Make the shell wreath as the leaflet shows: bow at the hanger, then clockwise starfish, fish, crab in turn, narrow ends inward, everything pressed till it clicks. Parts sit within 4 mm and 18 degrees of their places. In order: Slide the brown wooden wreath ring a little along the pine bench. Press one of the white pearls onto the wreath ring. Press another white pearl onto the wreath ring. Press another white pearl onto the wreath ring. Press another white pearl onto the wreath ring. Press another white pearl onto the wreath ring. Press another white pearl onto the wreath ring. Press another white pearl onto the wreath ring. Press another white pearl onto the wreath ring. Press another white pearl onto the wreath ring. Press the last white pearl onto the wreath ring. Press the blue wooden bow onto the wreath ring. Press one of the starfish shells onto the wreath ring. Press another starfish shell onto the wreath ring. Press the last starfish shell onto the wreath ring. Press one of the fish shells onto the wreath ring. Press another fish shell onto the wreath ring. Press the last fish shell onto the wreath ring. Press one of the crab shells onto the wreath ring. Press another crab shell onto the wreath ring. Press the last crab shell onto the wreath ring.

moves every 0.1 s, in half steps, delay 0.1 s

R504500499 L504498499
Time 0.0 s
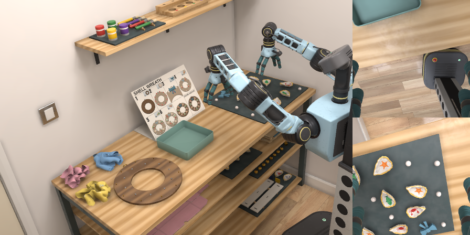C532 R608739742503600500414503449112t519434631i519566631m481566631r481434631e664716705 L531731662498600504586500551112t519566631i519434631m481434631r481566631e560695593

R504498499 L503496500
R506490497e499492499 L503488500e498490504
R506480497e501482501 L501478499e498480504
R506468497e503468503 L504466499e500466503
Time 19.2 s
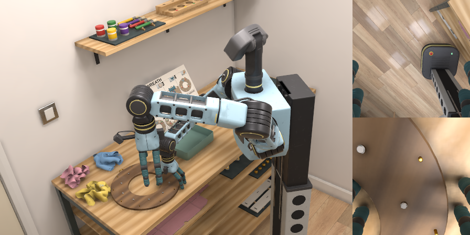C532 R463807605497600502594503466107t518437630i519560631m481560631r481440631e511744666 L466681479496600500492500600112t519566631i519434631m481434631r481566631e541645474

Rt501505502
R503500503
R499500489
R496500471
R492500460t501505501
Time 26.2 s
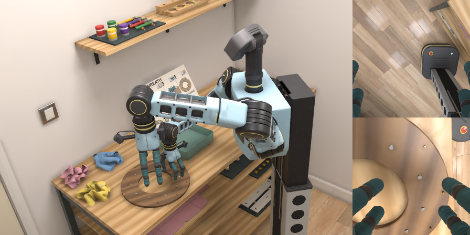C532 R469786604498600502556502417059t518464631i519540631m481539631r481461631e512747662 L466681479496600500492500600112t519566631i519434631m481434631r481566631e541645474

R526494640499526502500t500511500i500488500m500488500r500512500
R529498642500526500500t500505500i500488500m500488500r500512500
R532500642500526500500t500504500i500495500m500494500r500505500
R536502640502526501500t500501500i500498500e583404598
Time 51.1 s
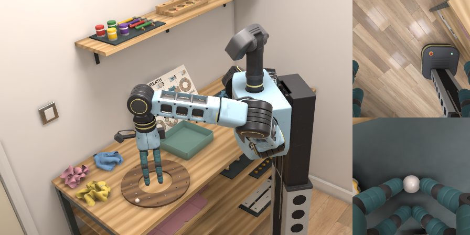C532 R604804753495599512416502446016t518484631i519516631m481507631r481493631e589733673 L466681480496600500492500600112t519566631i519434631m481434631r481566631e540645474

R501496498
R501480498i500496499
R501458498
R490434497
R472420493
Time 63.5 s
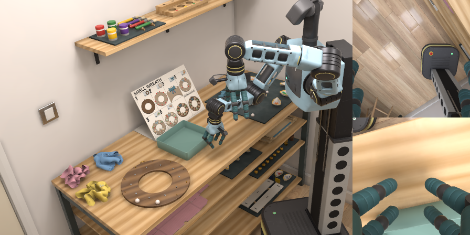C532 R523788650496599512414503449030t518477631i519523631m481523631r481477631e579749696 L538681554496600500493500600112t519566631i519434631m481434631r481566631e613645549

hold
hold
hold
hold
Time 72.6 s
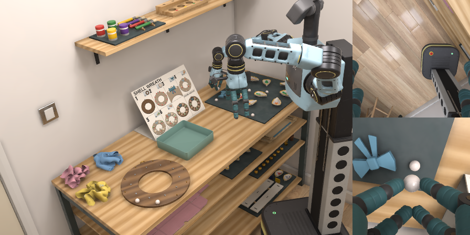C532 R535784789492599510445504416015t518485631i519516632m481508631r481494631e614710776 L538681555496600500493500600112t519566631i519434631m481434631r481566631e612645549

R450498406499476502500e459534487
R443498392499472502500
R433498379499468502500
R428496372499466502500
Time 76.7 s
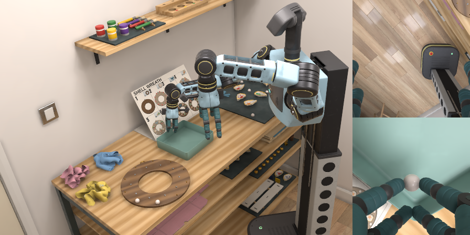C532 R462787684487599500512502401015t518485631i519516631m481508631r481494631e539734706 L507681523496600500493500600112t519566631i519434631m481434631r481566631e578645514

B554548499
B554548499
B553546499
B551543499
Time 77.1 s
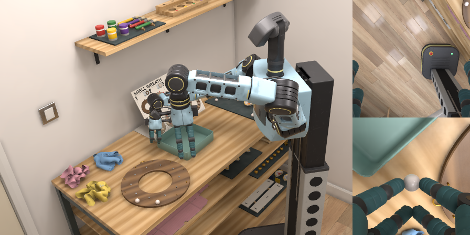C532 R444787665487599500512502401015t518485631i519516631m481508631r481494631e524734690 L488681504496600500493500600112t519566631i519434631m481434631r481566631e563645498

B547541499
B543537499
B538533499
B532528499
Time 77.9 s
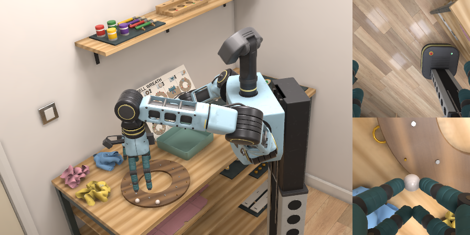C532 R415787635487599501511502401015t518485631i519516631m481508631r481494631e494734659 L458681473496600500494500600112t519566631i519434631m481434631r481566631e533645467

hold
hold
hold
hold
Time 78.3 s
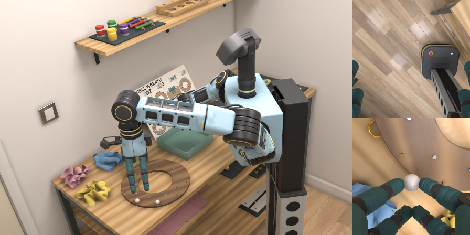C532 R414787635487599500511502401015t518485631i519516631m481508631r481494631e494734659 L458681473496600500494500600112t519566631i519434631m481434631r481566631e532645466

hold
hold
hold
hold
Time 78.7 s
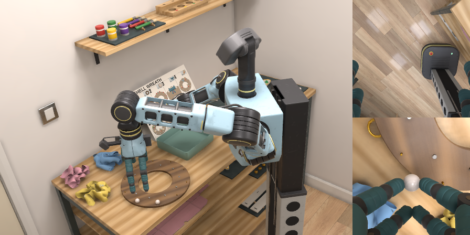C532 R414787634487599500511502401015t518485631i519516631m481508631r481494631e494734659 L457681473496600500494500600112t519566631i519434631m481434631r481566631e532645466

hold
hold
hold
R494500482500496500500
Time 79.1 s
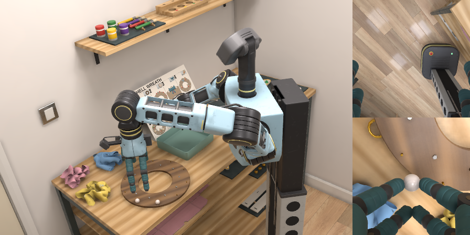C532 R414787634487599500511502401015t518485631i519516631m481508631r481494631e494734659 L457681473496600500494500600112t519566631i519434631m481434631r481566631e532645466

R487500464500494500500
R477498446500490500500
R471500436500488500500
R471512434502486501500
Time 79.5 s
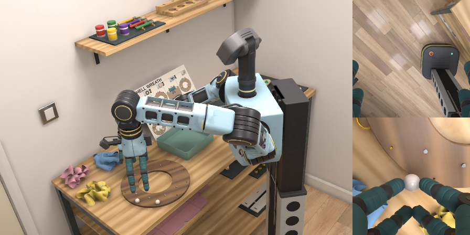C532 R410787627488599500516502401015t518485631i519516631m481508631r481494631e489733653 L457681473496600500494500600112t519566631i519434631m481434631r481566631e532645466

R473526441502486501500
R479542455502488501500
R487550472500490500500
R496542486
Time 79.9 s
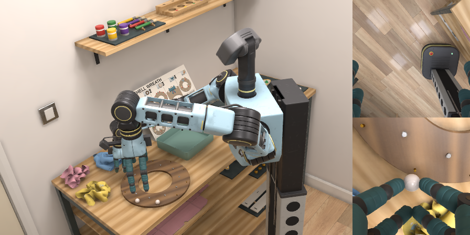C532 R406792619488599500523502403015t518485631i519516631m481508631r481494631e486732645 L457681473496600500494500600112t519566631i519434631m481434631r481566631e532645466

R498526496
R502510501500498503500
hold
hold
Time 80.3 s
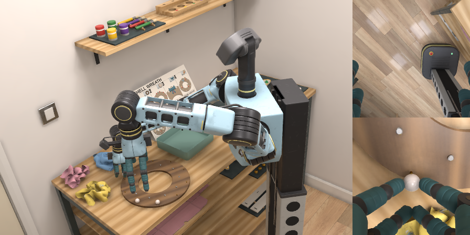C532 R405797618487599499525503403015t518485631i519516631m481508631r481494631e485733641 L457681473496600500494500600112t519566631i519434631m481434631r481566631e532645466

hold
R503500500
R500502500
R498506499
R498508499
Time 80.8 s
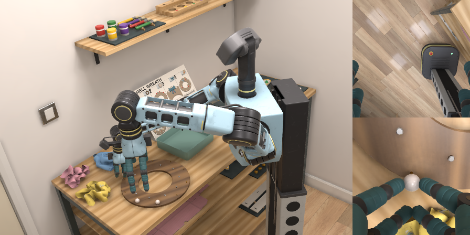C532 R405797618487599499525503403015t518485631i519516631m481508631r481494631e485733641 L457681473496600500494500600112t519566631i519434631m481434631r481566631e532645466

R501510498
R501512498
R503512500
R503512500
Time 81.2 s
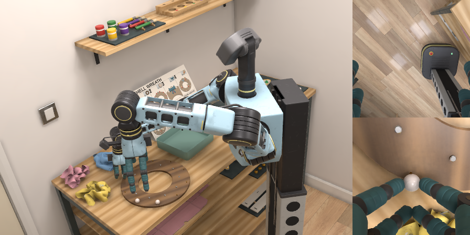C532 R405799617487599499525503403015t518485631i519516631m481508631r481494631e485733640 L457681473496600500494500600112t519566631i519434631m481434631r481566631e532645466

R504512501
R503514502
R503514502
R502514501
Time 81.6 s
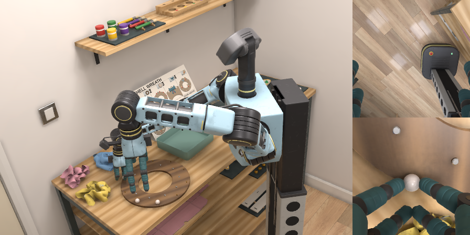C532 R405802617487599499525503403015t518485631i519516631m481508631r481494631e484733639 L457681473496600500494500600112t519566631i519434631m481434631r481566631e532645466

R503510500
hold
hold
R503504500
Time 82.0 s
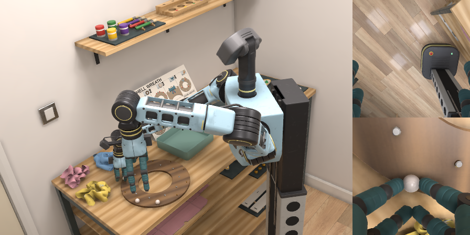C532 R405803617487599499525503403015t518485631i519516631m481508631r481494631e484733638 L457681473496600500494500600112t519566631i519434631m481434631r481566631e532645466

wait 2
R502498501t500502499i500498499m500498499r500502499
R502490501t500501500i500499500m500499500r500501500
R502470501t500498500i500502500m500502500r500498500
R505446507500502500500t500496500i500504500m500504500r500495500
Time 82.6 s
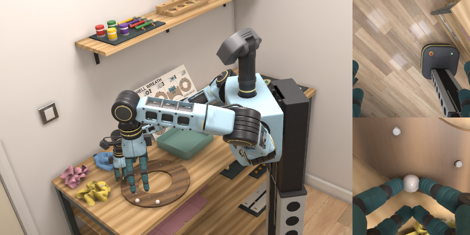C532 R405802617487599500525503403016t518484631i519516631m481508631r481494631e484733639 L457681473496600500494500600112t519566631i519434631m481434631r481566631e532645467

R515426522500512500500t500491500i500509500m500514500r500486500
R531418542500524500500t500494500i500507500m500514500r500484500
R548430566498536499500i500504500
R562448582498542499500
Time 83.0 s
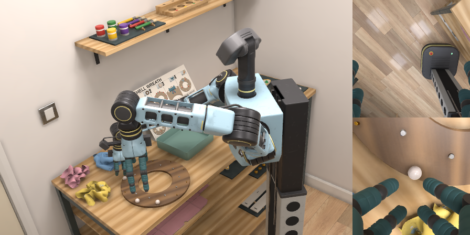C532 R408790621487599501517503402030t518477631i519523631m481520632r481482632e488734649 L457681473496600500494500600112t519566631i519434631m481434631r481566631e532645466

R574470594498546499500
R578484598500548500500
R581494597500548497500
R585498595500546497500
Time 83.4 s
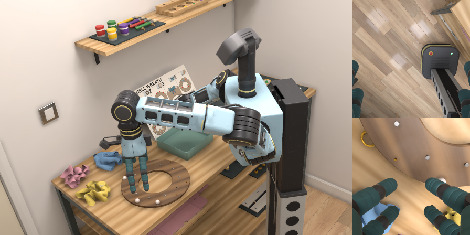C532 R420785636487599504490502400030t518477631i519523631m481523631r481477631e500736664 L457681473496600500494500600112t519566631i519434631m481434631r481566631e532645466

R587500594500546497500
R588498592501544498500
R586500591501544498500
R587500589500542497500
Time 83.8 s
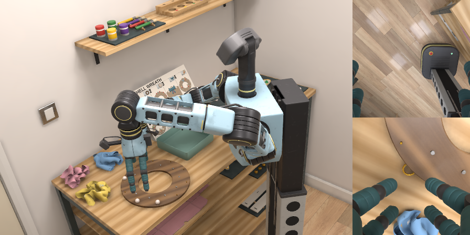C532 R435785652488599507465502406030t518477631i519523631m481523631r481477631e514734677 L457681473496600500494500600112t519566631i519434631m481434631r481566631e532645467

R589502588500540497500
R592500587500538497500
R594500587501538498500
R594498584500536500500e582416552
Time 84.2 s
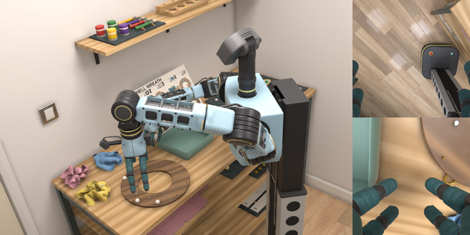C532 R448785664490599508446502416030t518477631i519523631m481523631r481477631e525728685 L457681473496600500494500600112t519566631i519434631m481434631r481566631e531645467

R593496579500532500500e589450529
R596496576498528499500e602498504
R599498578500528497500
R602500581502528497500
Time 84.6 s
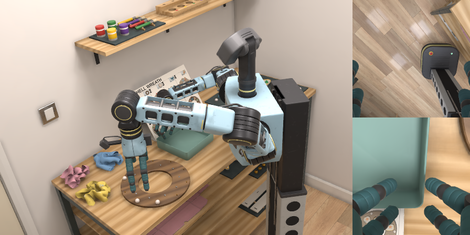C532 R465785679492599509430501429030t518477631i519523631m481523631r481477631e546721690 L457681473496600500494500600112t519566631i519434631m481434631r481566631e531645467

R605500580504526498500
R609500578504524498500e603534454
R610498574502522497500e597540444
R609500571502520497500e586548433
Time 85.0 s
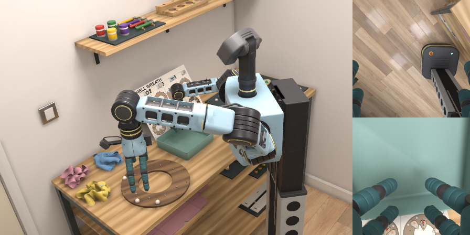C532 R482785692493599510420501440030t518477631i519523631m481523631r481477631e564727683 L457681473496600500494500600112t519566631i519434631m481434631r481566631e531645467

R608502567502516497500e576540433
R609504565501514498500e567536431
R610504561501512498500e562526434
R612502558501510498500e552528431
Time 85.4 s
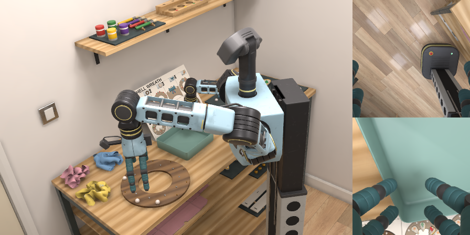C532 R498785702495599511416501446030t518477631i519523631m481523631r481477631e573732674 L457681473496600500494500600112t519566631i519434631m481434631r481566631e531645467

R613500556e547520438
R615498558501506498500e535524439
R618500554e535512446
R620502554501502498500e528512448
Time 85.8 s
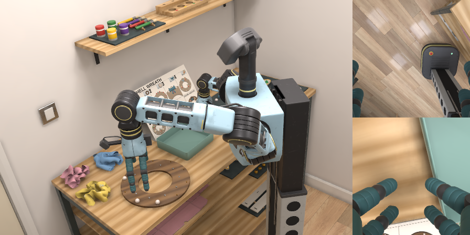C532 R519785713495599511413501450030t518477631i519523631m481523631r481477631e583737661 L457681473496600500494500600112t519566631i519434631m481434631r481566631e531645467

R623506551e523508455
R623506551501498498500e521504463
R621506547501496498500e512508469
R619502546501494498500e513502477
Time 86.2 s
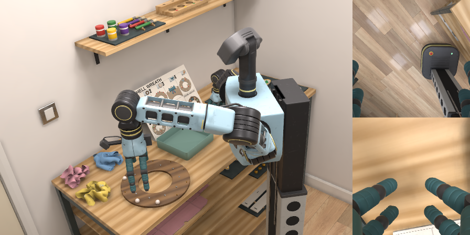C532 R538785722495599512413501450030t518477631i519523631m481523631r481477631e587738655 L457681473496600500494500600112t519566631i519434631m481434631r481566631e531645467

R619502540501494498500e515492484
R620502539501492498500e513494490
R621502537501492498500e508496493
R619506533501490498500e507494498
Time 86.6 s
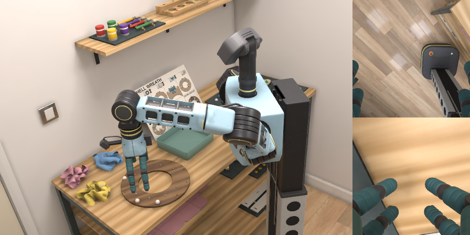C532 R556785729495599511415501447030t518477631i519523631m481523631r481477631e589737653 L457681473496600500494500600112t519566631i519434631m481434631r481566631e531645467

R619516530501490498500e506490502
R615528529501490498500e497498508
R592542522501492498500e491506508
R564550512500492497500e488510509
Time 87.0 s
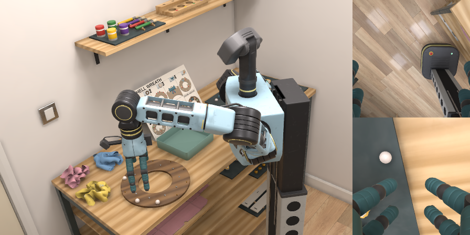C532 R578788736493599511419501441030t518477631i519523631m481523631r481477631e589737654 L457681473496600500494500600112t519566631i519434631m481434631r481566631e531645467

R536540506
hold
R506508499501500498500
hold
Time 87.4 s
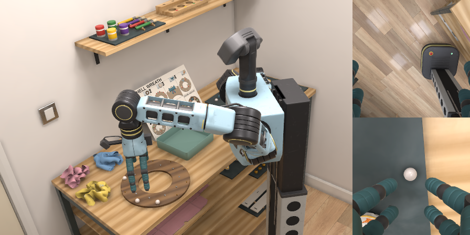C532 R584794737494599511421502439030t518477631i519523631m481523631r481477631e588737654 L457681473496600500494500600112t519566631i519434631m481434631r481566631e531645467

hold
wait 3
R498500499
hold
hold
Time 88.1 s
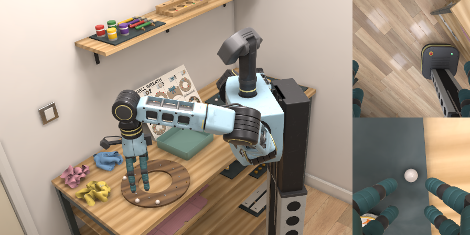C532 R584794737494599511421502439030t518477631i519523631m481523631r481477631e588738654 L457681473496600500494500600112t519566631i519434631m481434631r481566631e531645467

hold
R493522505
R489544511
R489554514502500501500
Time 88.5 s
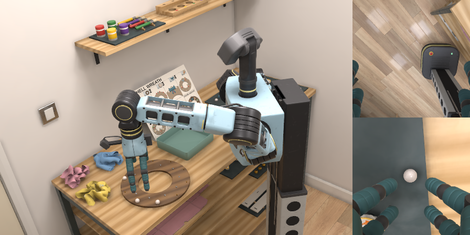C532 R583798738494599511421502439030t518477631i519523631m481523631r481477631e586738655 L458681473496600500494500600112t519566631i519434631m481434631r481566631e531645467

R493546509
R496532505
R500520500
hold
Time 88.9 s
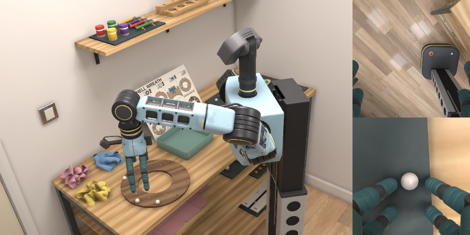C532 R582804739494599511421502439030t518477631i519523631m481523631r481477631e584740656 L457681474496600500494500600112t519566631i519434631m481434631r481566631e531645467

hold
hold
hold
R500500500t501505500i500495500m500494500r500506500
R500498500
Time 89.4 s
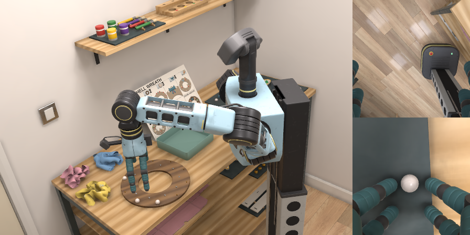C532 R582804739494599512421503439029t518477631i519522631m481523631r481477631e584740656 L457681473496600500494500600112t519566631i519434631m481434631r481566631e531645467

Rt500505500i500495500m500494500r500506500
Rt500506500i500494500m500494500r500506500
Rt500506500i500495500m500494500r500506500
Rt500506500i500495500m500494500r500506500
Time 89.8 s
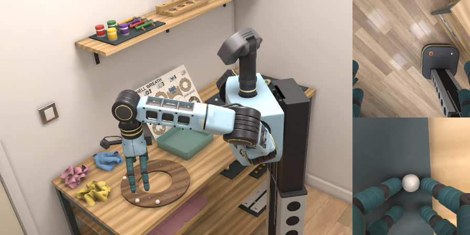C532 R582804739494599512421502439017t519484632i519517631m481515631r481485631e584740656 L457681473496600500494500600112t519566631i519434631m481434631r481566631e531645467

Rt500501500i500499500m500494500r500506500
Rt500500499m500494499r500506499
Rm500494500r500506500
Ri500499499m500494500r500506500
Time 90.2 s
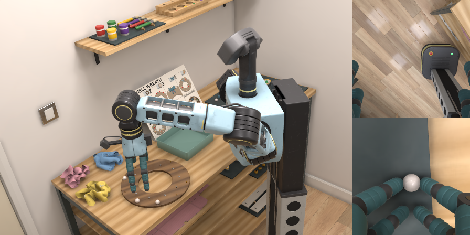C532 R582804739494599512421502439017t519484631i519517632m481509631r481491631e584740656 L457681473496600500494500600112t519566631i519434631m481434631r481566631e531645467

R501490498t500502500i500497499m500499500r500501500
R500472497t500503499i500495498m500499498r500501498
R492446497t500504499i500494498m500498498r500502498
R482422494500496500500
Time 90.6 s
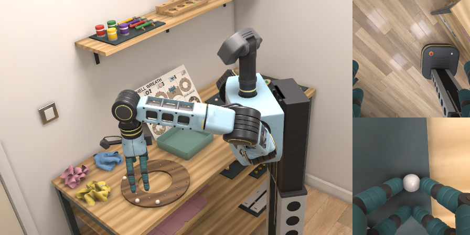C532 R581800739494599512421502439015t519485631i519516631m481507631r481493631e585739656 L457681473496600500494500600112t519566631i519434631m481434631r481566631e531645467

R459414488500494500500i500495499
R426420477500490500500
R398438465499490502500
R378458457497490500500e486520492
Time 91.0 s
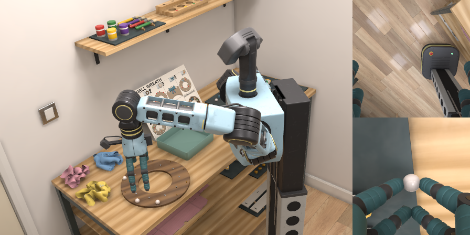C532 R571787736494599512423503436015t519485631i519516632m481507630r481493630e588738654 L458681473496600500494500600112t519566631i519434631m481434631r481566631e531645467

R369476453497490500500
R366490453499490502500
R367496449499488502500
R368500444499488502500
